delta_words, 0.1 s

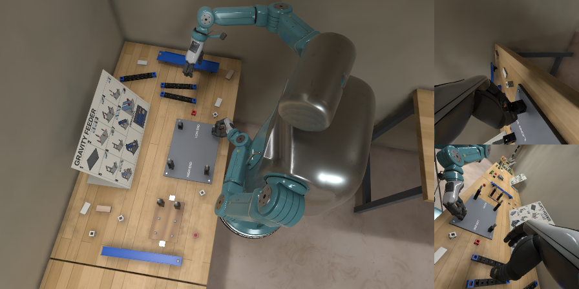R -45 1061 758, 0 100 0, -53 0 -85, 60, tips 15 9 125, 21 84 126, 4 84 125. L 49 1235 547, -70 70 11, -13 2 -99, 7, tips 16 -31 124, 15 -61 125, 7 -45 63. Base. Camera 1282, 4 93 36, 100 -5 0

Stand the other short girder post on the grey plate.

R down 1 away 1 tipaway 0 close 1t500500500i500501500m500500500 L left 2 down 2 tipaway 0 close 7t501493498i501506498m500500500 B503473546
